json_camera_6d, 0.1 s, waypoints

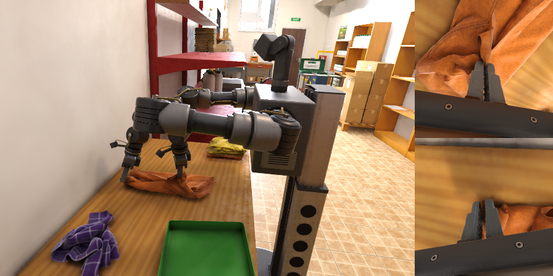R -369 180 1086, -35 92 16, -19 -24 95, 7. L -121 156 1089, -6 84 55, -23 -54 81, 4. Base. Camera 1414, 4 -93 -36
{"right": {"position": [-0.369, 0.180, 1.086], "rotation": [-0.915, -0.307, -0.263, -0.193, -0.240, 0.951], "gripper": 0.007}, "left": {"position": [-0.121, 0.156, 1.089], "rotation": [-0.971, 0.082, -0.224, -0.232, -0.542, 0.808], "gripper": 0.004}, "base": [0.000, 0.000, 0.000]}

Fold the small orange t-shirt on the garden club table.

{"right": {"position": [-0.369, 0.190, 1.097], "rotation": [-0.928, -0.313, -0.205, -0.133, -0.236, 0.963], "gripper": 0.008}, "left": {"position": [-0.121, 0.181, 1.116], "rotation": [-0.942, 0.144, -0.302, -0.329, -0.557, 0.762], "gripper": 0.006}, "base": [0.000, 0.000, 0.000]}
